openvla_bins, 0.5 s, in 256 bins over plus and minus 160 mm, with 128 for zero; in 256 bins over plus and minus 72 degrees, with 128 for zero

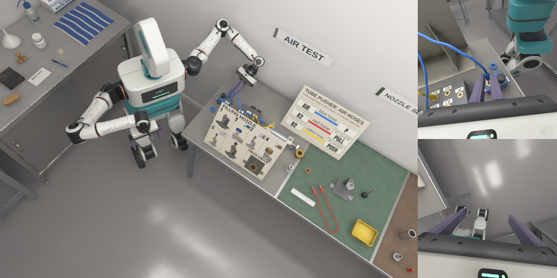R -329 17 1670, -8 44 90, -89 37 -26, 128. L 138 -278 1950, -63 70 34, -64 -71 29, 14. Base. Camera 2592, 8 -44 -90

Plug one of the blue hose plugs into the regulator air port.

128 128 128 128 128 128 255 127 134 139 128 128 128 0 128 128 128
